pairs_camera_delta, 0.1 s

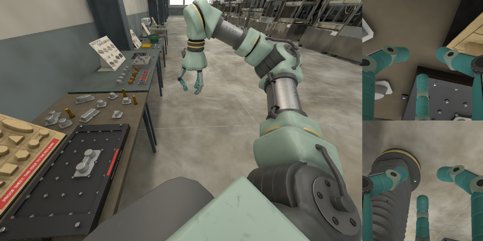R 51 -142 531, 0 72 69, 100 5 -5, 43, tips 0 -30 147, 26 15 147, -26 15 147. L -632 300 285, 1 73 68, -75 -45 49, 40, tips 0 28 147, 24 -14 146, -24 -14 146. Base. Camera 493, 0 -73 -69

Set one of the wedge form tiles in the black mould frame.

R: position x=+0 y=+0 z=+0 grip=+1 thumb thumb_x=+0 thumb_y=+0 thumb_z=+0 index index_x=+0 index_y=+0 index_z=+1 middle middle_x=+0 middle_y=+0 middle_z=+1 | L: position x=-68 y=+22 z=-22 rotation rx=+0.0 ry=-6.9 rz=-5.9 grip=-1 thumb thumb_x=+0 thumb_y=+0 thumb_z=+0 index index_x=+0 index_y=+0 index_z=+0 middle middle_x=+0 middle_y=+0 middle_z=+0 | base forward=+0 left=+0 turn_left=+0.0
